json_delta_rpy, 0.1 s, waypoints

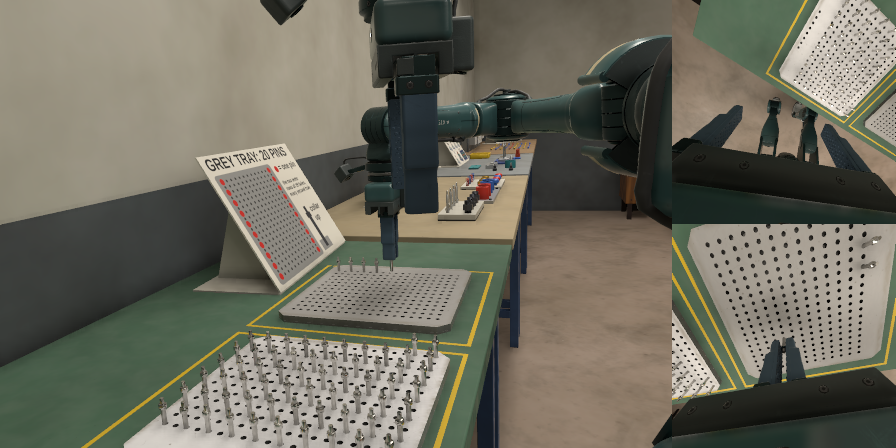R 390 -347 94, 0 0 -100, -32 -95 0, 7. L 397 126 268, 0 0 -100, 0 -100 0, 110. Base. Camera 436 520 319, 5 -98 -19, -100 -4 -7

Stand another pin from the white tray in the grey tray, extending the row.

{"right": {"position": {"x": -4.3, "y": -95.8, "z": -5.6}, "rotation": {"roll": -0.2, "pitch": 0.2, "yaw": -0.5}, "grip": 0.00}, "left": {"position": {"x": 0.1, "y": 0.1, "z": 0.0}}, "base": {"forward": -0.4, "left": 0.1, "turn_left": 0.0}}
